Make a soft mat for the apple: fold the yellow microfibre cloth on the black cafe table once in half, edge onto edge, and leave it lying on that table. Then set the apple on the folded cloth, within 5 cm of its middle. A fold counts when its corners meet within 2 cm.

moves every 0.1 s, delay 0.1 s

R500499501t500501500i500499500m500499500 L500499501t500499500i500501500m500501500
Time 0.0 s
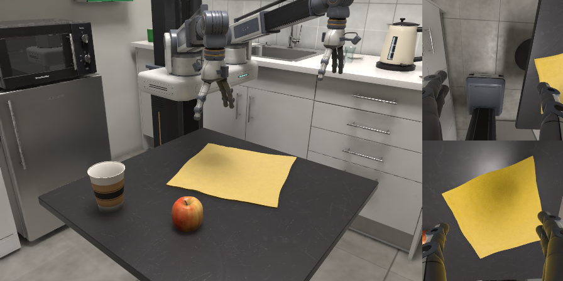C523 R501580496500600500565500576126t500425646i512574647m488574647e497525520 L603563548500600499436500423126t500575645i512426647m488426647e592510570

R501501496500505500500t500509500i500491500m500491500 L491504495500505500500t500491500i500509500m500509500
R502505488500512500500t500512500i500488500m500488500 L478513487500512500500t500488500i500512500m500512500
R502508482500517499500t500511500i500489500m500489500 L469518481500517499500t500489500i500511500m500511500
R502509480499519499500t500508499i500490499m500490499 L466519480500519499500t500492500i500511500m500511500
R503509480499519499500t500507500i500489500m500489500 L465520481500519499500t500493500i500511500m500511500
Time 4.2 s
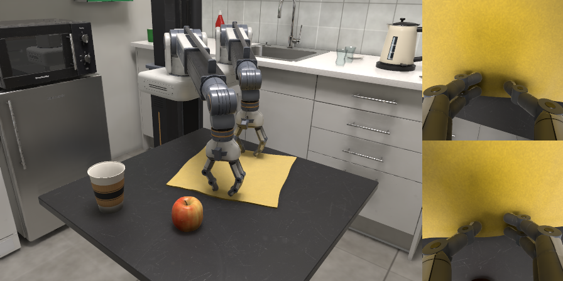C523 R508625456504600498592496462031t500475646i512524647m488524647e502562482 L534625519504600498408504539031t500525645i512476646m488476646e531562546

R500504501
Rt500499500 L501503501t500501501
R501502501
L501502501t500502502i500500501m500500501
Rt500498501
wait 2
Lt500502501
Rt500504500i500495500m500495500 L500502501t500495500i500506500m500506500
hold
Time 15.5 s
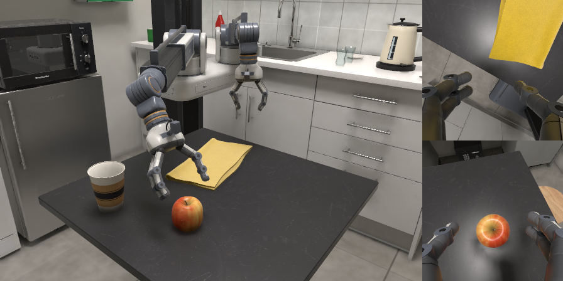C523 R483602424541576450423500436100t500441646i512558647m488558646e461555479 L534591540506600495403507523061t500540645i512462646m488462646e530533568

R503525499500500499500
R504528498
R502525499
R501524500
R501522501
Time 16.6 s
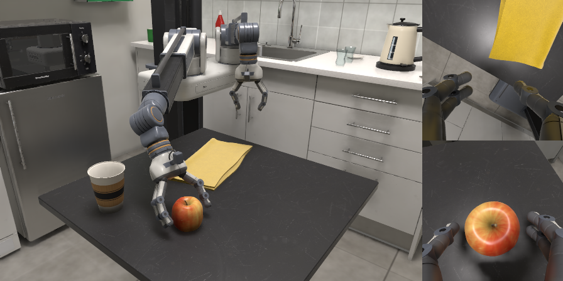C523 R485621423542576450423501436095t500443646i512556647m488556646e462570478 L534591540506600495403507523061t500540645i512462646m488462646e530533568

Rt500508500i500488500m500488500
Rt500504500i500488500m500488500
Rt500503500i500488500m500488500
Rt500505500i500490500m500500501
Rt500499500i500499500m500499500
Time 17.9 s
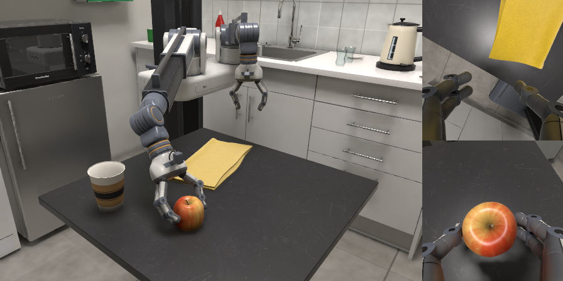C523 R485621423542576450423501436066t500455645i512537646m488538646e462570478 L534591540506600495403507523061t500540645i512462646m488462646e530533568

R496464510499500501500
R498462522499497501500
R502471534500494501500
R507483543500492500500
R510492548500490500500
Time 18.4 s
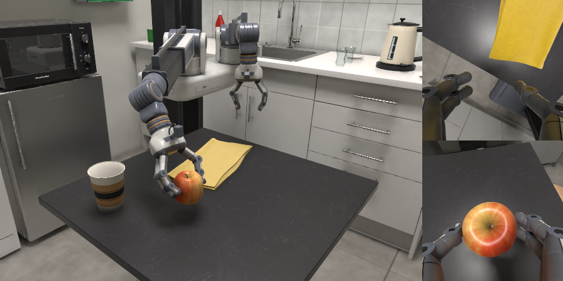C523 R485607434544576452427499432066t500455645i512537646m488538646e461559486 L534591540506600495403507523061t500540645i512462646m488462646e530533568

R512497550500489500500
R512498550500489500500
R512498551501489500500
R512498551501489500500
R512498550500489500500
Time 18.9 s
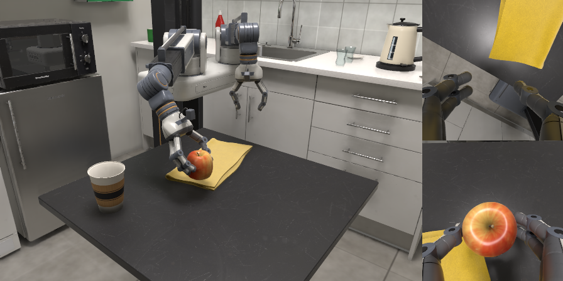C523 R491606460552576462442499419066t500455645i512537646m488538646e463557507 L534591540506600495403507523061t500540645i512462646m488462646e530533568

R512497550500488500500
R512497550501487500500
R512498550501487500500
R512501550500487500500
R511504548500487500500
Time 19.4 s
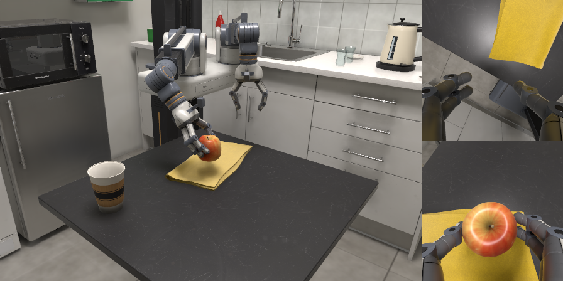C523 R498606487559577474461499408066t500455645i512537646m488538646e465557526 L534591540506600495403507523061t500540645i512462646m488462646e530533568

R509509537501492500500
R506515525501497500500 L500499501
R504520518
R502520515
R501512509
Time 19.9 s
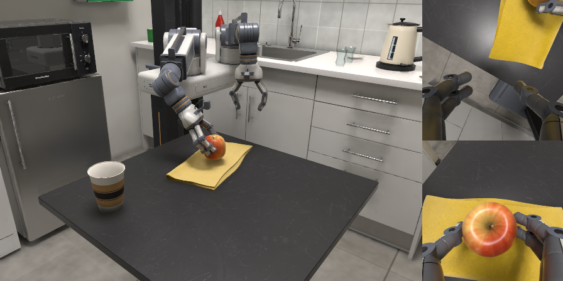C523 R502615504561577480470499405066t500455645i512537646m488538646e467564540 L534591540506600495403507523061t500540645i512462646m488462646e530534568

hold
hold
hold
R500499502
R500501502
R500503501
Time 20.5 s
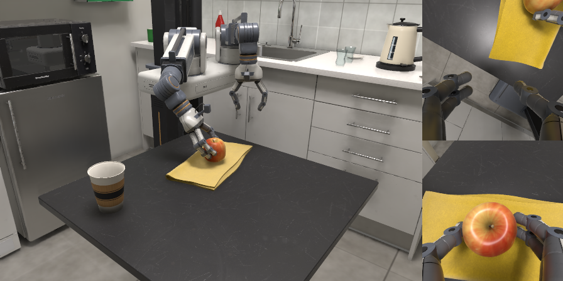C523 R502617505561577481470500405066t500455645i512537646m488538646e467565541 L534591540506600495403507523061t500540645i512462646m488462646e530534568

R500503500
R500503501
R500503501
R500504501
R500497501
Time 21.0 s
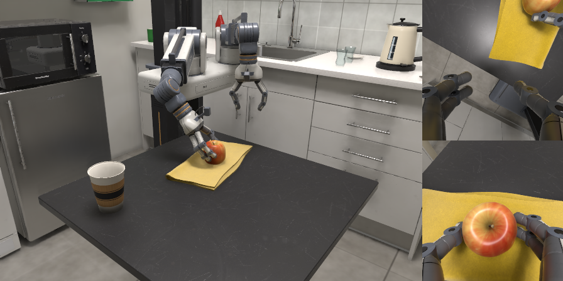C523 R502619504561577481470500404066t500455645i512537646m488538646e467567541 L534591540506600495403507523061t500540645i512462646m488462646e530534568

hold
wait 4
Rt500509499i500493499m500493499
R501499501t500501500i500499500m500499500
Rt500498500i500502500m500502500
Rt500498500i500503500m500503500
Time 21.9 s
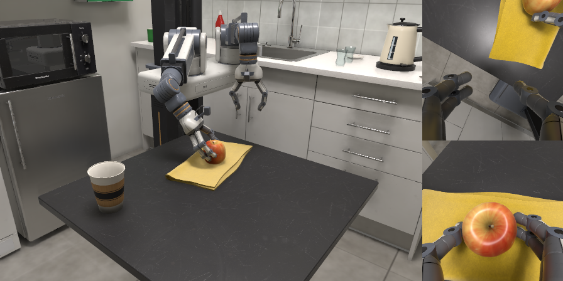C523 R502619504561577481470500405067t500454645i512538646m488538646e467566541 L534591540506600495403507523061t500540645i512462646m488462646e530534568

Rt500497500i500504500m500504500
Rt500493500i500511500m500510500
Rt500486500i500518500m500517500
Rt500489500m500515500
Rt500495500
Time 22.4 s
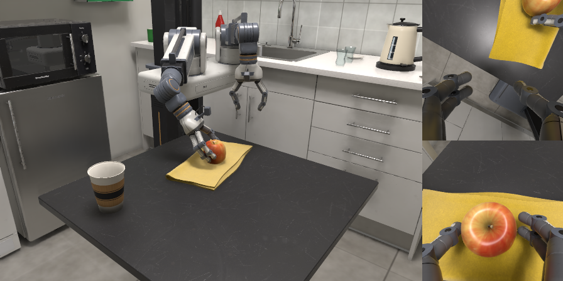C523 R502619504561577481470500405086t500446645i512549647m488548647e467566541 L534591540506600495403507523061t500540645i512462646m488462646e530534568

hold
hold
hold
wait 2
R497491501
R492478503
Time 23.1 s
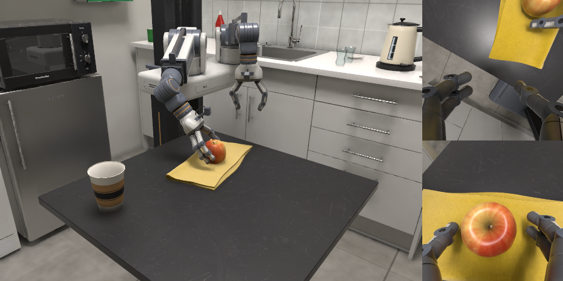C523 R502618504561577481470500405100t500441645i512558646m488557646e467566541 L534591540506600495403507523061t500540645i512462646m488462646e530534568

R488468505
R487466505
R488466504
R488466503
R488466503
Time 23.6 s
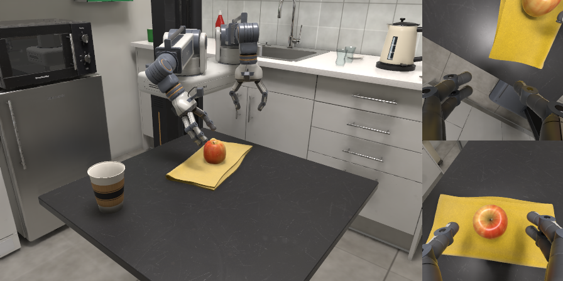C523 R495600506561577481470499405100t500441645i512558646m488558646e462552543 L534591540506600495403507523061t500540645i512462646m488462646e530534568

R488466503
R490473503500499499500
hold
R499496501
hold
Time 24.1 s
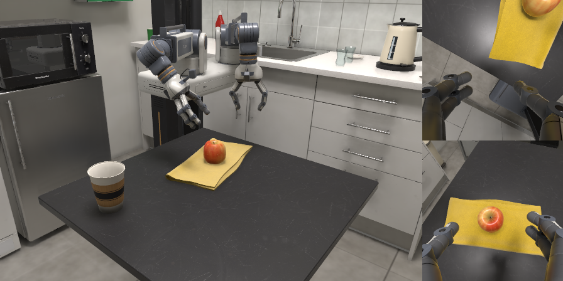C523 R491590507562576481471500404100t500441645i512558646m488558646e459545543 L534591540506600495403507523061t500540645i512462646m488462646e530534568

hold
hold
hold
hold
hold
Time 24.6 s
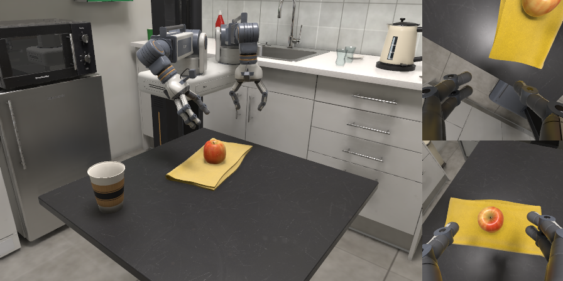C523 R491590507562576481471500404100t500441645i512558646m488558646e459545543 L534591540506600495403507523061t500540645i512462646m488462646e530534568

hold
hold
hold
hold
hold
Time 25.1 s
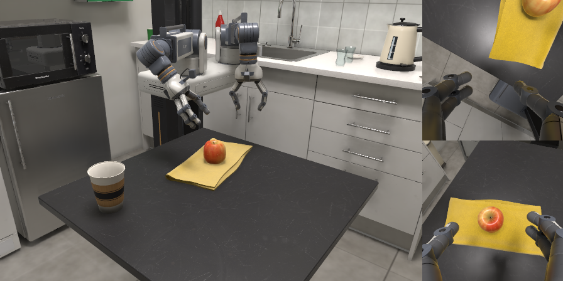C523 R491590507562576481471500404100t500441645i512558646m488558646e459545543 L534591540506600495403507523061t500540645i512462646m488462646e530534568

done
